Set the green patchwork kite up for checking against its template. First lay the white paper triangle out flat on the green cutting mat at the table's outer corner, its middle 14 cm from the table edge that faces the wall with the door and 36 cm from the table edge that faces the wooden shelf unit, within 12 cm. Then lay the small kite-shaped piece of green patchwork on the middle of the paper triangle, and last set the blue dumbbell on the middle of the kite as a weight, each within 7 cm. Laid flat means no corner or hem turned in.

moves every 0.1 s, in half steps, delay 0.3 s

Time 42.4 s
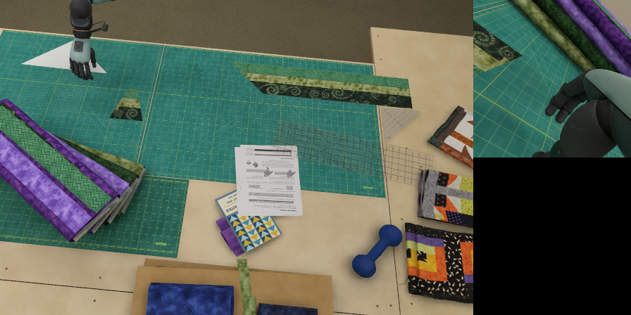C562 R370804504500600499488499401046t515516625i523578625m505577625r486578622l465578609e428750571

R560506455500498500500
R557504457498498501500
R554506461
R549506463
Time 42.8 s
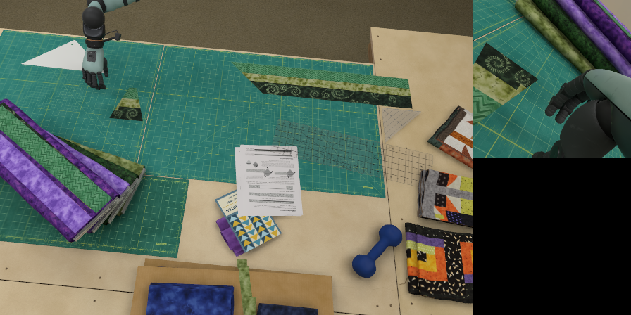C562 R384805494500600499489499401046t515516625i523578625m505577625r486578622l465578609e436750573

R543508466500498500500
R536508470
R531508473
R526514477498498501500
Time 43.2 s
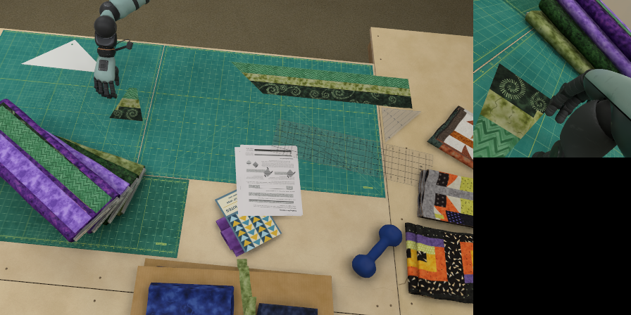C562 R395806485500600499490499401046t515516625i523578625m505577625r486578622l465578609e440750576

R524522481
R519526485
R514524488
R508514494
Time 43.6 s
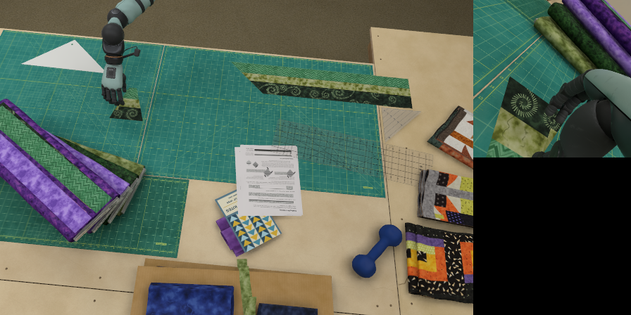C562 R402809479500600499492499400046t515516625i523578625m505577625r486578622l465578609e440750577

hold
hold
hold
hold
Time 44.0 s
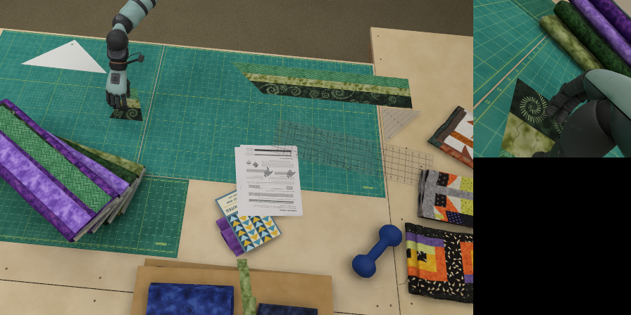C562 R404813477500600499491499400046t515516625i523578625m505577625r486578622l465578609e439750576

R499504498
R499508498
R498510501
R498510501
R498508501499500498500
R499506498
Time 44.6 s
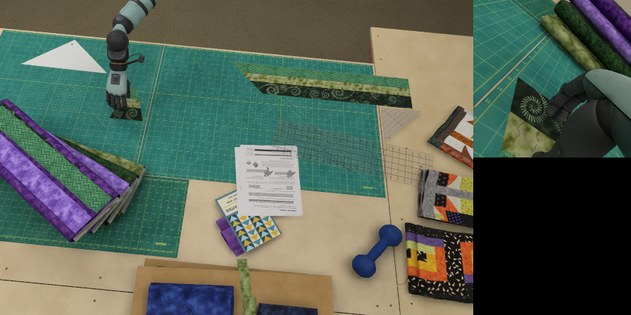C562 R404814477500600498492498400046t515516625i523578625m505577625r486578622l465578609e439750576

R500506500
hold
hold
hold
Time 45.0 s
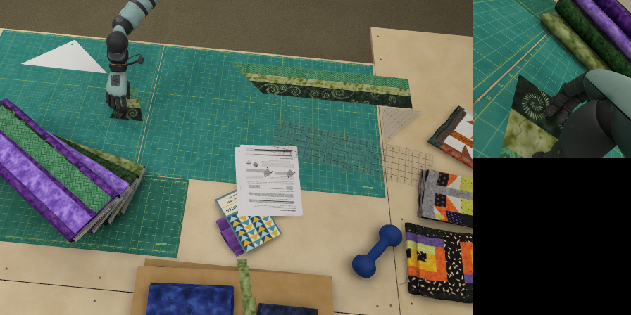C562 R404816477501600498492498400046t515516625i523578625m505577625r486578622l465578609e439750576

hold
R500504500
R500506500t500499499
hold
R501506502
hold
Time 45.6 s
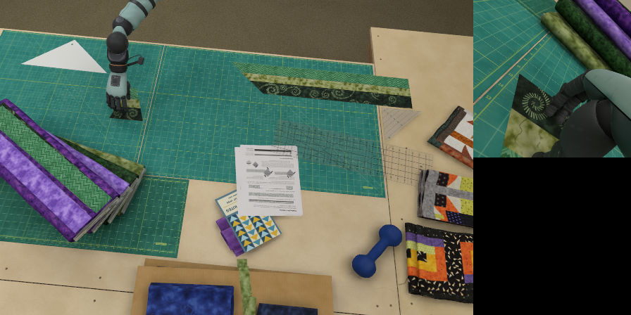C562 R404817476501600498492498400047t515516625i523578625m505577625r486578622l465578609e439750576

hold
Rt500500501
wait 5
Rt500501500
hold
hold
hold
R501504502500500500500
hold
R500506500500500500500
hold
R501504502500500500500
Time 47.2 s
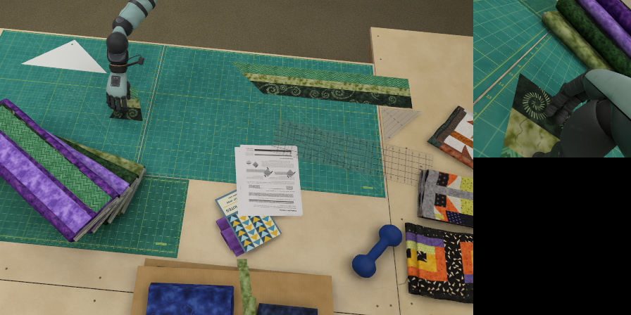C562 R404817477501600499492499400046t515516624i523578625m505577625r486578622l465578609e439750576

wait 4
R501506502
hold
Rt500500501
hold
hold
R501506502500500500500t500499500
hold
R501504502500500500500
R501504502502500499500
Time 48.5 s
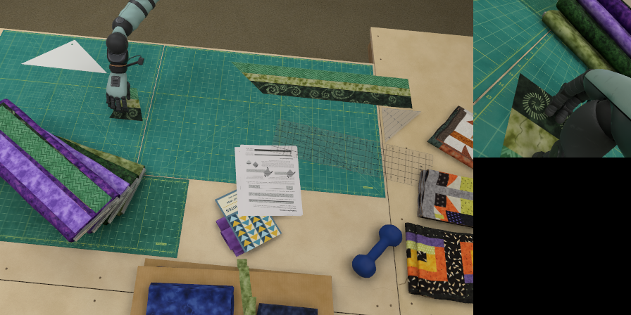C562 R404817477500600500492500400046t515516625i523578625m505577625r486578622l465578609e438750575

hold
hold
R499506503
hold
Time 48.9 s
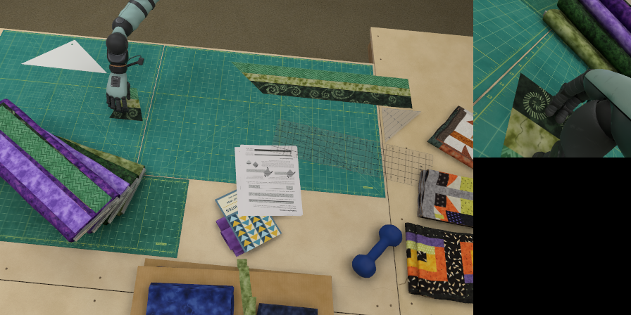C562 R404817477501600501492501400046t515516625i523578625m505577625r486578622l465578609e438750575

Rm500501501
Rt500499499
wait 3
R501508502t500501500
R501508502500500500500
